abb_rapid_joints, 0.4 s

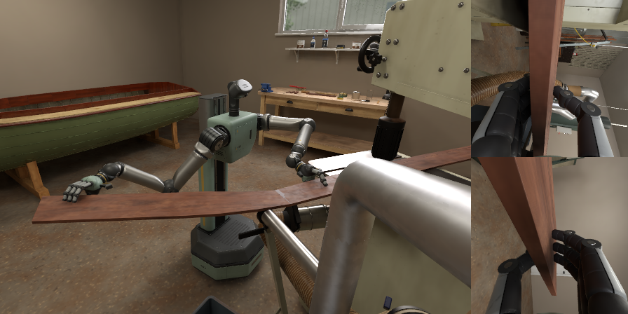R joints 158 146 -44 88 -70 -29 32, -85 -909 927, 35 -93 -11, 4 -11 99, 7, tips 0 -13 144, 23 11 145, 0 12 145, -23 12 145. L joints 96 12 -107 98 -3 -55 -72, 683 -172 927, 87 -47 -14, 13 -7 99, 7, tips 0 13 144, 23 -12 146, 0 -12 145, -23 -11 146. Torso joints 523. Camera 947 -1258 1496, -53 76 -38, 82 58 2
T_ROB_R: MoveAbsJ [158.4,146.5,-44.2,87.9,-69.6,-28.9,31.6], vmax, fine, tool0;
T_ROB_R: g_MoveTo 6.9;
T_ROB_R: Set_thumb [0.0,-13.1,143.9];
T_ROB_R: Set_index [23.0,11.5,145.1];
T_ROB_R: Set_middle [0.0,11.5,145.2];
T_ROB_R: Set_ring [-23.0,11.5,144.8];
T_ROB_L: MoveAbsJ [95.5,12.0,-106.7,98.0,-3.2,-55.4,-72.3], vmax, fine, tool0;
T_ROB_L: g_MoveTo 7.2;
T_ROB_L: Set_thumb [0.0,13.2,144.0];
T_ROB_L: Set_index [23.0,-11.6,145.9];
T_ROB_L: Set_middle [0.0,-11.7,145.3];
T_ROB_L: Set_ring [-23.0,-11.4,146.1];
Set_torso [523.4];

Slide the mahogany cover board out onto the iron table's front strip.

T_ROB_R: MoveAbsJ [158.0,146.4,-44.0,87.5,-69.8,-28.8,31.8], vmax, fine, tool0;
T_ROB_R: g_MoveTo 0.0;
T_ROB_R: Set_thumb [0.0,6.6,133.9];
T_ROB_R: Set_index [23.0,3.5,142.0];
T_ROB_R: Set_middle [0.0,3.7,142.0];
T_ROB_R: Set_ring [-23.0,4.6,142.4];
T_ROB_L: MoveAbsJ [95.7,13.8,-106.5,101.6,-3.3,-58.0,-72.1], vmax, fine, tool0;
T_ROB_L: g_MoveTo 0.0;
T_ROB_L: Set_thumb [0.0,-4.7,135.1];
T_ROB_L: Set_index [23.0,-0.6,141.9];
T_ROB_L: Set_middle [0.0,-1.8,141.5];
T_ROB_L: Set_ring [-23.0,0.0,141.7];
